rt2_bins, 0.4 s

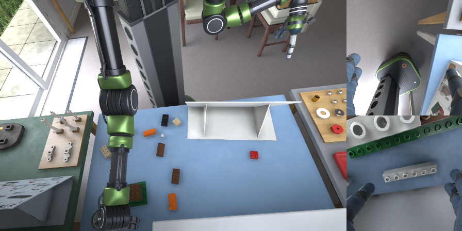R 449 -609 50, 7 -4 -100, 62 78 1, 111, tips 0 -55 145, 12 76 146, -12 71 147. L 328 441 217, 0 0 -100, 82 -58 0, 126, tips 0 75 145, 12 -74 147, -12 -74 147. Base. Camera 634 -374 863, -46 24 -86, 60 79 -10

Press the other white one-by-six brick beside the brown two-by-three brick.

0 129 128 122 128 128 128 30 128 128 128 128 128 128 128 128 128 128 128 128 128 128 128 0 128 128 128 128 128 128 128 128 128 128 128 128
